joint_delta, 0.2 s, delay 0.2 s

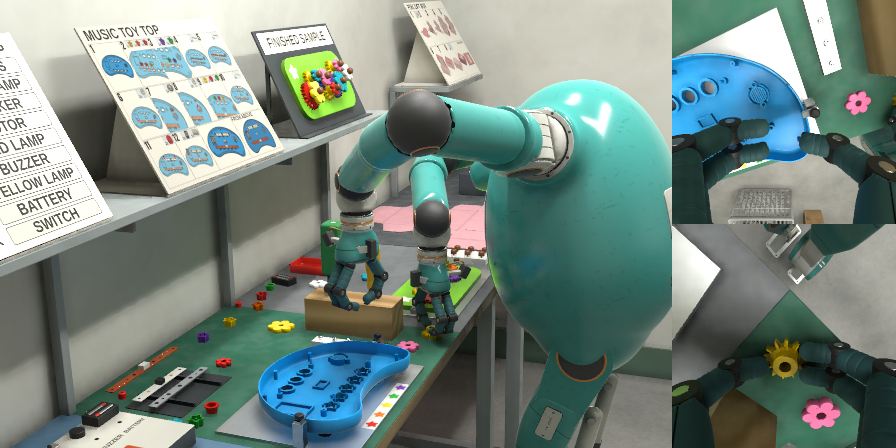R joints 85 -1 -91 93 72 -78 -26, 219 154 11, 0 0 -100, -77 64 0, 25, tips 0 -22 130, 12 21 131, -12 21 131. L joints 81 103 -94 136 -94 64 -60, 282 360 123, 0 0 -100, -35 -94 0, 25, tips 0 21 130, 12 -20 131, -12 -20 130. Torso joints 485. Base. Camera -389 1736 677, 45 -86 -25, -89 -45 -3

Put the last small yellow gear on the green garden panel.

R500500500500500500500485t500507500i500490500m500492500 Lt500500500i500500500m500501500 B500500500
